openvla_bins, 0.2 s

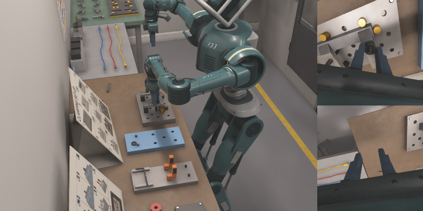R -31 -333 1985, 4 81 58, 17 57 -80, 35. L -14 -24 1789, 3 81 58, -38 55 -75, 23. Base. Camera 1108, -3 -81 -58

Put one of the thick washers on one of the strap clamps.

128 128 128 128 128 128 82 128 129 128 128 128 128 31 128 128 128
